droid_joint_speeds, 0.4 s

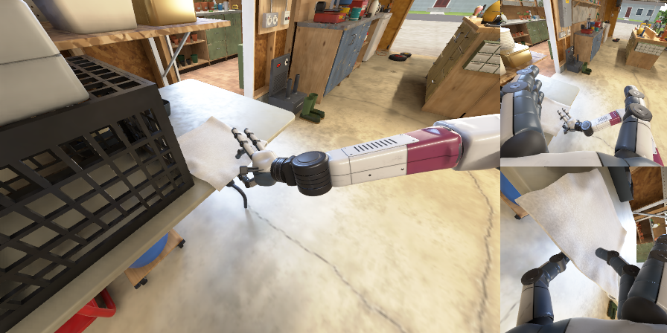R joints 133 42 64 122 11 35 -67, 708 -23 762, 64 60 -47, 62 -4 79, 36, tips 0 -28 145, 23 103 129, 0 26 147, -23 103 129. L joints 170 1 143 99 59 114 -28, 477 -59 1360, 89 -41 -21, -42 -91 0, 126, tips 0 76 145, 23 -74 147, 0 -74 147, -23 -74 147. Torso joints 10. Head -7 46. Camera 346 -10 1126, 69 -9 -72, -12 -99 0

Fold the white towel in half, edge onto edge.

[0.09, 0.02, -0.02, 0.05, 0.07, 0.00, -0.01, 0.71, 0.000, 0.000, 0.000, 0.000, 0.000, 0.000, 0.000, 0.000, 0.000, 0.000, 0.000, 0.000, 0.00, 0.00, 0.00, 0.00, 0.00, 0.00, 0.00, 0.00, 0.000, 0.000, 0.000, 0.000, 0.000, 0.000, 0.000, 0.000, 0.000, 0.000, 0.000, 0.000, 0.000, 0.00, 0.00]
